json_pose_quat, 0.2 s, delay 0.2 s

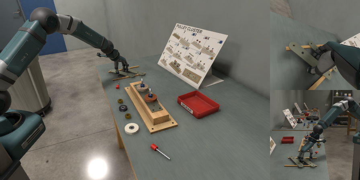R 694 -270 15, 0 0 -100, 91 -41 0, 46, tips 15 16 124, 21 77 125, 4 78 125. Base. Camera -323 -593 505, 84 20 -51, 19 -98 -7
{"arm": {"position": [0.694, -0.270, 0.015], "rotation": [0.000, -0.840, -0.542, 0.000], "gripper": 0.046, "thumb": [0.015, 0.016, 0.124], "index": [0.021, 0.077, 0.125], "middle": [0.004, 0.078, 0.125]}, "base": [0.000, 0.000, 0.000]}

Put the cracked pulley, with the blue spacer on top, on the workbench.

{"arm": {"position": [0.693, -0.271, 0.046], "rotation": [0.001, -0.840, -0.542, 0.001], "gripper": 0.048, "thumb": [0.015, 0.015, 0.124], "middle": [0.005, 0.078, 0.125]}}
